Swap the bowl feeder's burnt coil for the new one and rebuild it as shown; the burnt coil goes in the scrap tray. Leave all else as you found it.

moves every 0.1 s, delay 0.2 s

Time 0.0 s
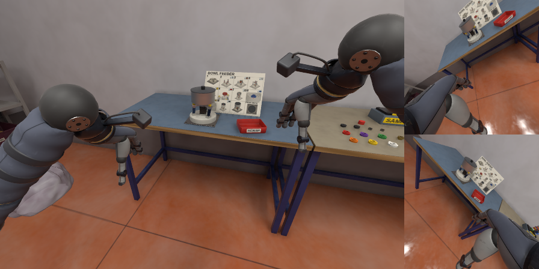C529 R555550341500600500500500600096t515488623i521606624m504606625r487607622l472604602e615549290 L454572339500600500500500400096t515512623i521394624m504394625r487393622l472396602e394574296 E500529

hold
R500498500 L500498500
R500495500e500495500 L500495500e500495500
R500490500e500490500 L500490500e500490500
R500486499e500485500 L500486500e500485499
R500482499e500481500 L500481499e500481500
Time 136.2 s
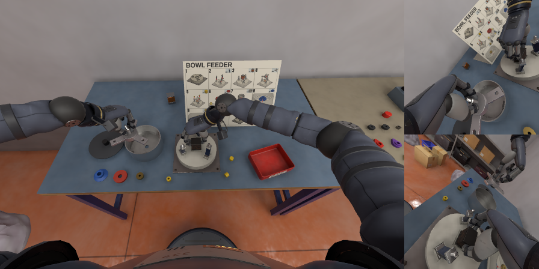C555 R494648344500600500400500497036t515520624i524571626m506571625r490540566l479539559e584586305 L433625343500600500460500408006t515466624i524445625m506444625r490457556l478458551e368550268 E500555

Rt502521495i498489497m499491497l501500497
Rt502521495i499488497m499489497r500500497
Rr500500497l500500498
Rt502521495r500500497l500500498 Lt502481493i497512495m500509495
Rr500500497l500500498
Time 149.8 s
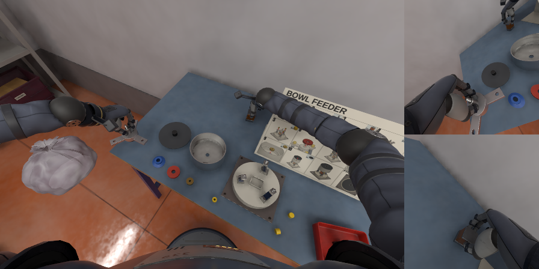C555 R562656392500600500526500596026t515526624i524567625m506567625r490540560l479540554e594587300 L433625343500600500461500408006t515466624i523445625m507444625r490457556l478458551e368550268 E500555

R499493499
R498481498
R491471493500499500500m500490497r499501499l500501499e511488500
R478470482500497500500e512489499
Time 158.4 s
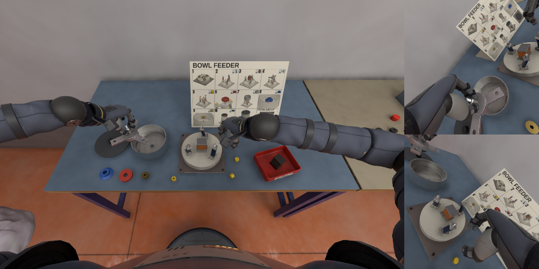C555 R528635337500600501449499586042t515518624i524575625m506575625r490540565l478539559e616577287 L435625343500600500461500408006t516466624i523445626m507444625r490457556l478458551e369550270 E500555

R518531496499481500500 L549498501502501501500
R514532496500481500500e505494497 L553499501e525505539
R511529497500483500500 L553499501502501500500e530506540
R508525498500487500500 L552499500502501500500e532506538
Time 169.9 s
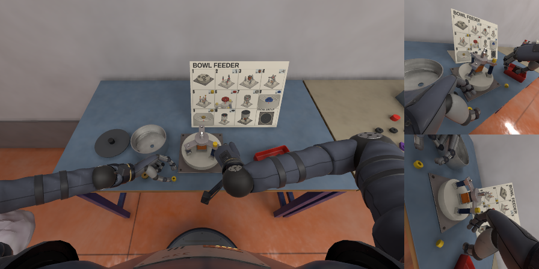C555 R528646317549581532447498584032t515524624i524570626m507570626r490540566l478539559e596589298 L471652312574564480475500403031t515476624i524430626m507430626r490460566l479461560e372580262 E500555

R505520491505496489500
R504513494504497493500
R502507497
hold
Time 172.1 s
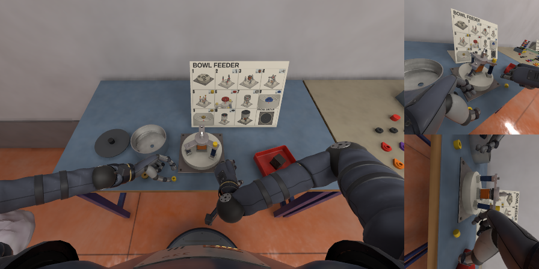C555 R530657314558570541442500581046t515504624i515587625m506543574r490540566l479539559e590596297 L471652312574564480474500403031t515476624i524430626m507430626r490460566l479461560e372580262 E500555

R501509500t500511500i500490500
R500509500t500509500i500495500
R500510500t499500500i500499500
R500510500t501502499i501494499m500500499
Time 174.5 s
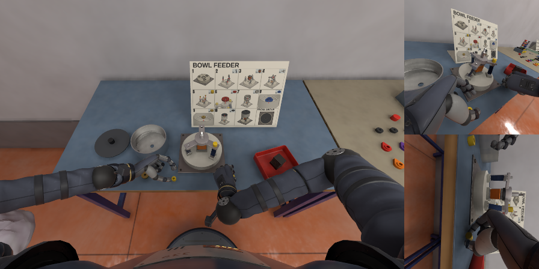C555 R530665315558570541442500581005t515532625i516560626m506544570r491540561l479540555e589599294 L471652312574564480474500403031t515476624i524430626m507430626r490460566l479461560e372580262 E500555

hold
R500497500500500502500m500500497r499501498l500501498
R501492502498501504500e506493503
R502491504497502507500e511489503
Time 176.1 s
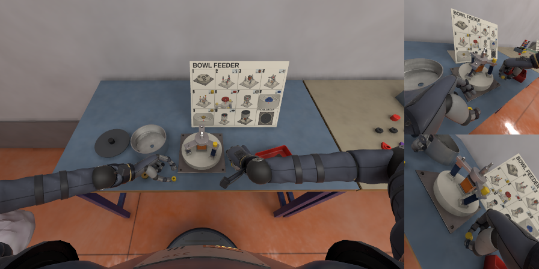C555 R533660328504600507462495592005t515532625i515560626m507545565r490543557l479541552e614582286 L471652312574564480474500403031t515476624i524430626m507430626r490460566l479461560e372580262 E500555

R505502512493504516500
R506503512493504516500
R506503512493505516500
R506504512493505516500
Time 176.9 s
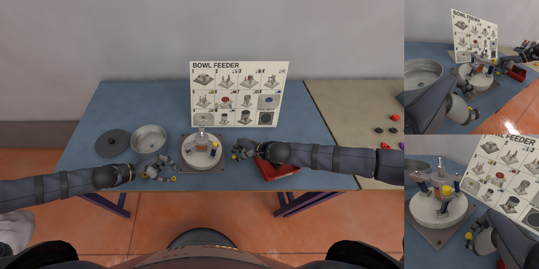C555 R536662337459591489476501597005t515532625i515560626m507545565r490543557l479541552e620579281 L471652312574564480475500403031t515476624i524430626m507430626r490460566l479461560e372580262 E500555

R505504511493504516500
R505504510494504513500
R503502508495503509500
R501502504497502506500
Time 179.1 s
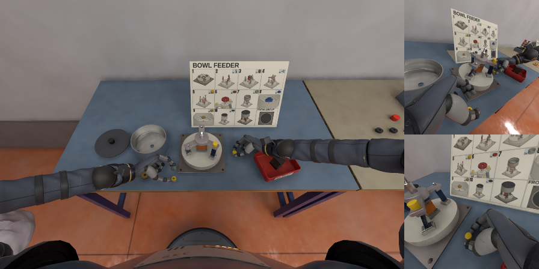C555 R538665343434574483483507598006t516531625i516559626m507544566r490542559l478541554e617576287 L471652312574564480474500403031t515476624i524430626m507430626r490460566l479461560e372580262 E500555

Rt501506499r500499502
Rm500500502
R500500500500500500500l500500501
Rt500506498
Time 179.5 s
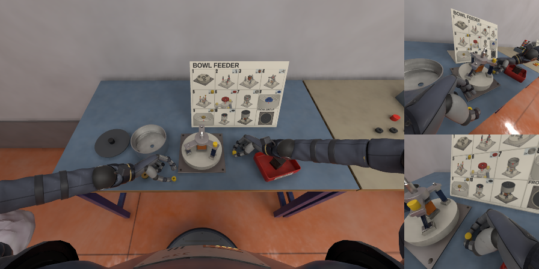C555 R538665343434574483483507598006t516531625i516559626m507544568r490541561l479540555e617576287 L471652312574564480474500403031t515476624i524430626m507430626r490460566l479461560e372580262 E500555

Rr500500501
hold
Rt500505499i500497499
Rt500502500i500499500
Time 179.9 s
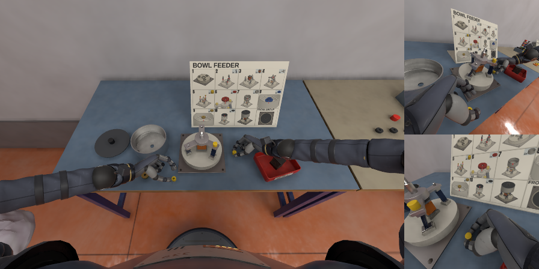C555 R538665343434574483483507598006t516531625i516560626m507544569r490541562l478540556e617576287 L471652312574564480474500403031t515476624i524430626m507430626r490460566l479461560e372580262 E500555

Rt500499500i500501500r500500499
Rt501498500i500502500
Rt501497500i500503500
Rt500496500i499505500
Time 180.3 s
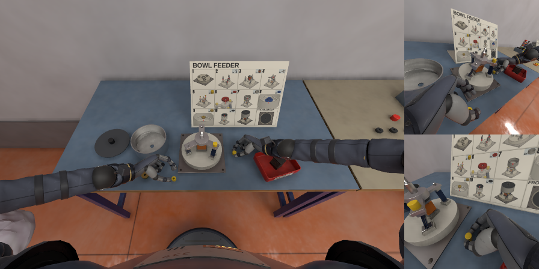C555 R538665343434574483483507598008t515529625i516560626m507544569r490541561l478540556e617576287 L471652312574564480475500403031t515476624i524430626m507430626r490460566l479461560e372580262 E500555

Rt500491500i499513500m500500502r500500502l500500501
Rt499494499i499514499l500500502
Ri499513499m500500502l501499502
Ri499509499m500500502r500500502l501499502
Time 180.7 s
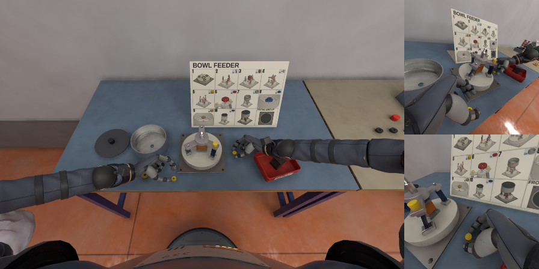C555 R537665343434574483483507598019t516522625i515569625m507544571r490541563l478540557e617576287 L471652312574564480475500403031t515476624i524430626m507430626r490460566l479461560e372580262 E500555

Rt500501500i500505500m500500503r500500502l500500502
R500495500
R500488499500500498500i500501501r500500502l500500501
R498487499501499493500i500496501
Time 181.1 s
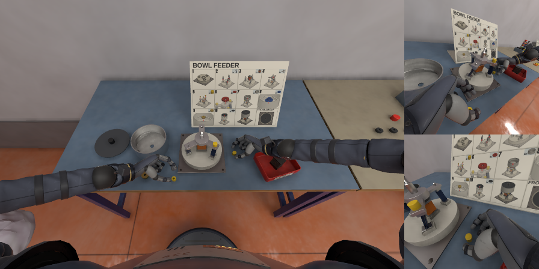C555 R538665343434574483483507598023t515522624i515577624m507544574r490541565l478539559e617575287 L471652312574564480475500403031t515476624i524430626m507430626r490460566l479461560e372580262 E500555

R497490499503499488500i500494501
R497492499504499485500
R497493498504499483500
R497492499505499482500
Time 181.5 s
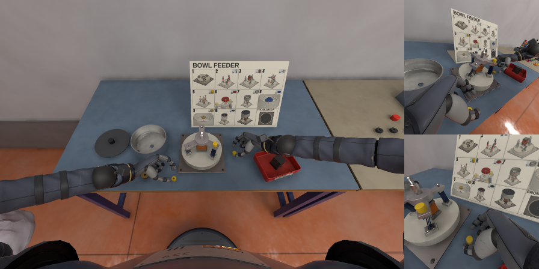C555 R537660342447584486483506598021t515523624i515572626m507544574r490541566l479539560e620575284 L471652312574564480474500403031t515476624i524430626m507430626r490460566l479461560e372580262 E500555

R497493499505499482500
R496492499505499483500
R495492499505499483500
R496493499505499482500
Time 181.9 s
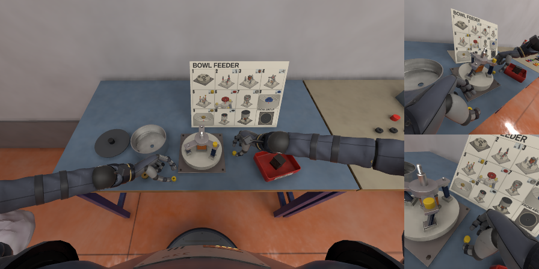C555 R537657342474596493483503598020t515523624i515572626m507544574r490541566l479539560e618576285 L471652312574564480474500403031t515476624i524430626m507430626r490460566l479461560e372580262 E500555

R497494498504499483500
R497496498503499486500
R498497499503499490500e490498511
R499498500502500494500
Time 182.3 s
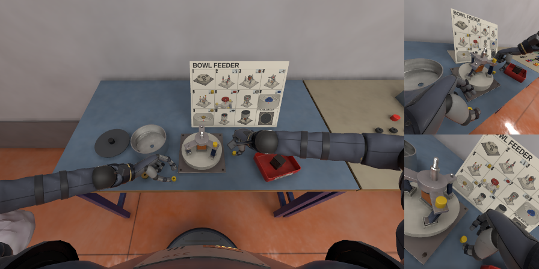C555 R536655341497600498482501598020t515523624i515572626m507544574r490541566l479539560e613576290 L471652312574564480475500403031t515476624i524430626m507430626r490460566l479461560e372580262 E500555

R500499500
hold
hold
hold
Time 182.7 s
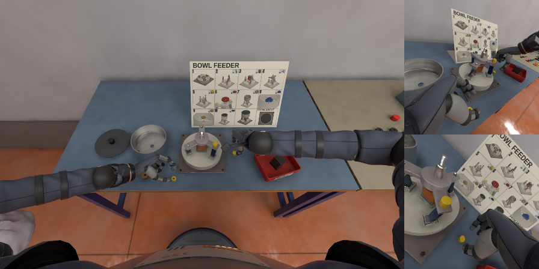C555 R536655341501600500482500598020t515523624i515572626m507544574r490541566l479539560e612576292 L471652312574564480475500403031t515476624i524430626m507430626r490460566l479461560e372580262 E500555

Rt500497501i500503501m499499503
Rt500488502i501514502m499501518
Rt500476501i505525501m498521540
Rt500471498i505526498m499551546
Rt500476496i506520496m501553532
Rt500487497i505510497m502544511
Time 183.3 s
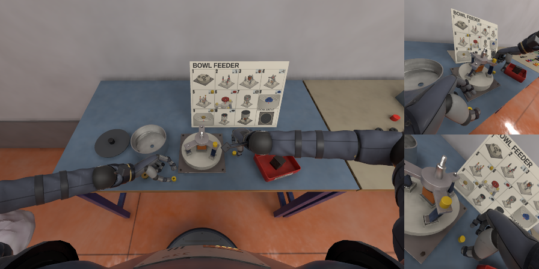C555 R536655342500600500482500598063t515501626i519596627m504562614r490541566l479539560e612576292 L471652312574564480474500403031t515476624i524430626m507430626r490460566l479461560e372580262 E500555

hold
hold
Rm500503500
Lt500501500i500498500m500501499
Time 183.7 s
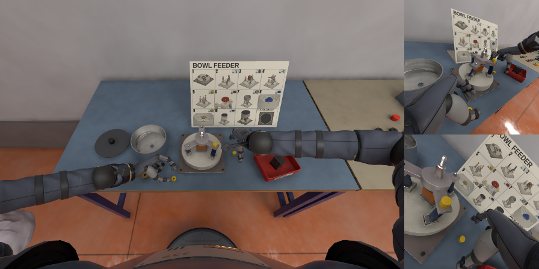C555 R536655342500600500482500598096t515488623i523602626m506605625r490541566l479539560e612576292 L471652312574564480474500403031t515476624i524430626m507430626r490460566l479461560e372580262 E500555

Lt500509502i499489502m499509494
Lt500521502i496476502m498522478
Lt500530500i494470499m499523463
Lt500528497i494476496m502516459
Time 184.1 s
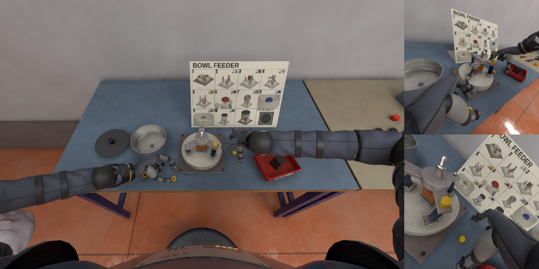C555 R536655342500600500482500598096t515488623i523602626m506606626r490541566l479539560e612576292 L471652312574564480475500403040t515485626i523418628m504441618r490460566l479461560e372580262 E500555

Li495487496m502506474
Lm500500487
Lm500500495
Lm500500497
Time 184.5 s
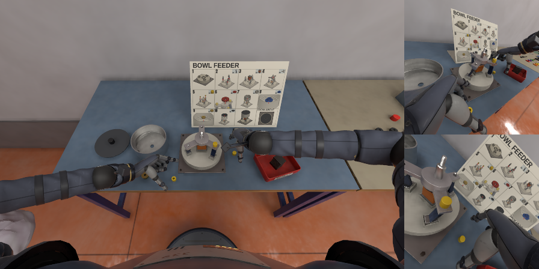C555 R536655342500600500482500598096t515488623i523602626m506606626r490541566l479539560e612576292 L471652312574564480475500403071t515512623i516395624m506457578r490460566l479461560e372580262 E500555

hold
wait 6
R500507500500495500500t500513502i500494500m500492500 L500504500t500492502i500508502
R501514500500490500500t500517502i500490500m500488500 L500508500t500488502i500511502
R501517499500489501500t500516501m500489500 L500510500t500488501i500511501
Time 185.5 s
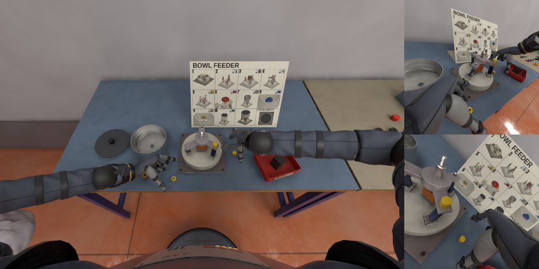C555 R536655342500600500481500598096t515488623i523602626m506606626r490541566l479539560e612576292 L471652312574564480475500403072t515512623i515394624m506457575r490460566l479461560e372581262 E500555

R501517499500489501500t500511500i500491500m500489500 L500511501t500489500i500512500
R501516499t500510500i500489500m500488500 L500510501t500491500i500511500
R500513500500498500500t500514500i500489500m500488500 L500510500t500489500i500511500
R499507500t500512500i500490500m500488500 L500510500t500489500i500511500
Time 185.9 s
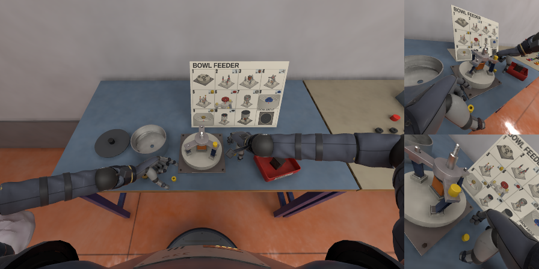C555 R537663341500600499466500594065t515509625i523587626m506589626r490541566l479539560e612578291 L471657313574564480474500403047t515496625i515412626m506457575r490460566l479461560e374584262 E500555

Rt500510500i500489500m500488500 L500510500t500490500i500511500
R500500499t500499500i500492500 L500510500t500491500i500511500
Rt500503499i500497499m500498499r500500499l500500499 L500511500t500491500i500505500
Rt500501500i500496500m500497500r500499500l501500500 L500511500t500502500
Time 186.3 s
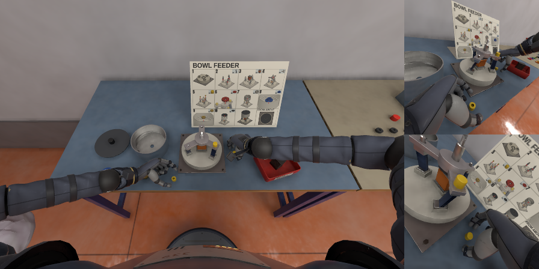C555 R536665341500600499465500594040t515521625i523575626m506576626r490541566l479539560e612579291 L471661312574564480474500403030t515485625i515424626m506457575r490460566l479461560e375587262 E500555

Rt500504499i500497499m500497499 L500510500t500496499i500508499m500500499r500500499l500500499
Rt501509498i500494499m500494499r500500498l500501498 L500506500i500503500r500499500l500501500
Rt500501500i500499500m500499500r499500500l499500500 Lt500493499i500505499
Rt500505499i500498500m500498500r500500499l500500499 Lt501488498i501509498m500500497r500499498l500500498
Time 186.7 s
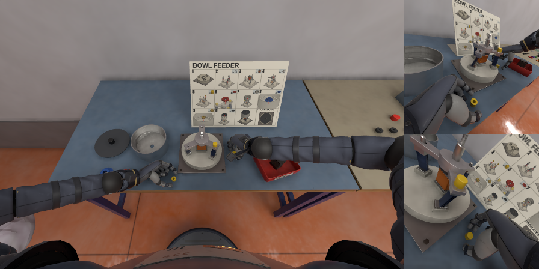C555 R536665341500600499465500594034t515522624i523570625m506572625r490540566l479539560e612579291 L471666313574564480474500403022t515481624i515431625m506457574r490460566l479461559e376589262 E500555

Rt499497501i500501501m500500501r500500501l500500501 Lt500499500i500498500m500500501r500501500l500499500
Rt500504500i500498500m500497500 Li499496501r500501501
Rt500497501i500501500m500500501l500500501
R500500500 Lt500497501i500504500l500500501
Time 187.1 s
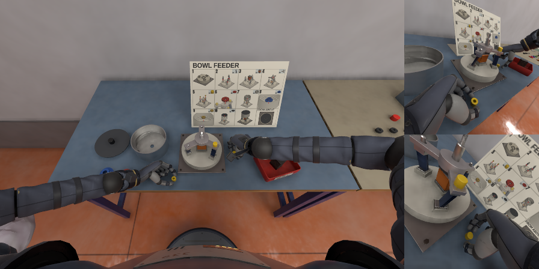C555 R536665341500600499465500594029t515526624i523569625m506570625r490540565l479539559e611579291 L471666313574565480474500403012t516473623i516435625m507457573r490460565l479461558e376589262 E500555

Rm500501500
Rt500499500 Lt500495500i500506500
Lt500495500i500504500
Lt500495500i500504500
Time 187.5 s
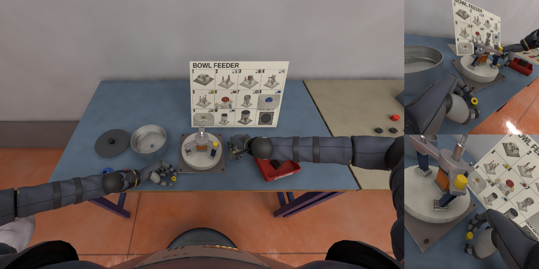C555 R536665341500600500465500594031t515524624i523570625m506569625r490540566l478539560e611579291 L471666313574565480475500403011t515472625i516436625m507457575r490460566l479461559e376589262 E500555

Li501505500
Lt499500500i500502500
Lt500496498i501505498m500500499r500499499l500500499
Lt500493497i501507497m500500497r500500497l500500497
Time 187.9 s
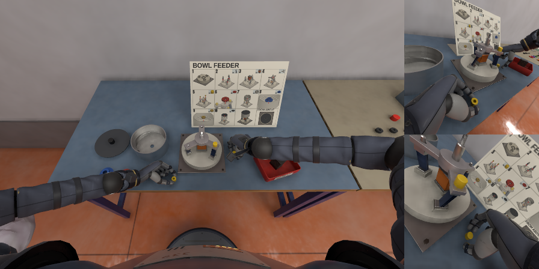C555 R536665341500600499465500594031t515524624i523570625m506569625r490540566l478539560e611579291 L471666313574565480475500403006t515469625i516439626m507457575r490460566l479461559e376589262 E500555

hold
Lt501492498m500500497r500500497
Lt501493499m500500497r500500497l501499498
Lm500500497r500500497l501499498
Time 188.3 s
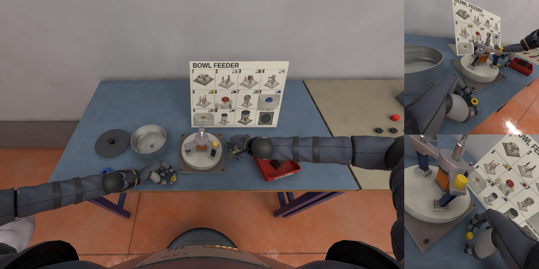C555 R536665341500600499465501594031t515524624i523570625m506569625r490540566l478539560e611579291 L471666313574565480474500403005t515468624i516440625m507456572r490460564l479461557e376589262 E500555

Lm500500497r500500497l500499498
hold
Lm500500497r500499498l500500498
hold
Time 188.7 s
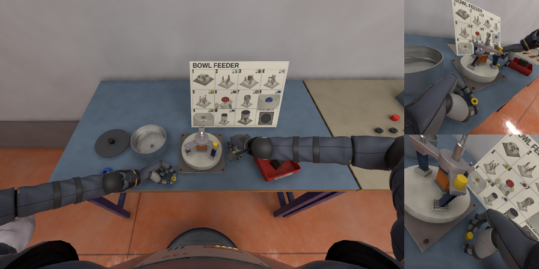C555 R536665341500600499465500594031t515524624i523570625m506569625r490540566l478539560e611579291 L471666313574565480474500403005t515468624i516440625m507456568r490460560l479459554e376589262 E500555

Rt500505500i500496500m500495500
Lt501496499i500505499m500499498r499499499l500499499
Ri500496500m500495500 Lm500499500l500499500
Rt500504500i500496500m500495500 Lr500499500l500500501
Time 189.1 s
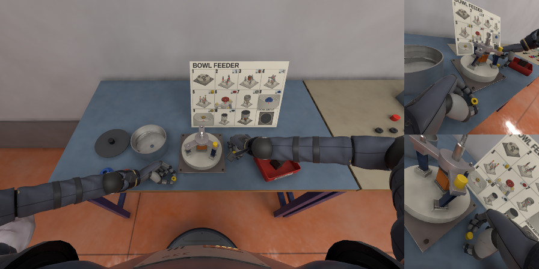C555 R536665341500600499465500594024t515527624i523567625m506566625r490540566l478539560e611579291 L471666313574565480474500403005t515468624i516440625m507456566r490459559l479459553e376589262 E500555

Rt500504500i500496500m500495500 Lm500500501
Ri500496500m500495500
Rt500504500i500496500m500495500
Rt500504500i500496500m500495500
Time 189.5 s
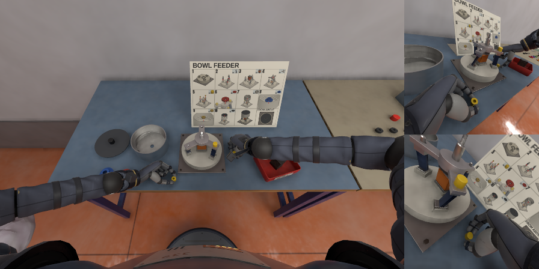C555 R536665341500600499465500594016t515531624i523563625m506561625r490540566l478539560e612579291 L471666313574565480475500403005t515468624i515439625m507455566r490458559l479459553e376589262 E500555

Rt500499500i500496500m500500499
Ri500495500m500501499
Rt500506498i500499499m500496498
Rt501514496i499497498m500493498r500500498l501500498
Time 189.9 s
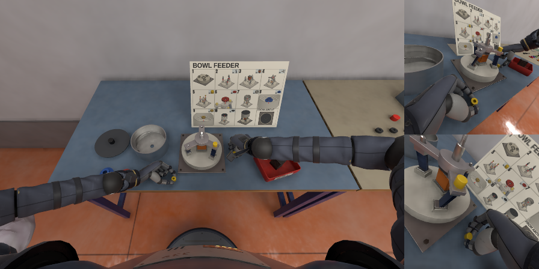C555 R536665341500600500465500594013t515531625i524558626m506559625r490540566l478539560e611579291 L471666313574565480475500403005t515468624i515439625m507456566r490458559l479459553e376589262 E500555

Ri499498499r500500497
Rt501513497i499496499l501500497
Rt500513496i499495498m499493497r500500497l501500497
Ri499494498r500500497
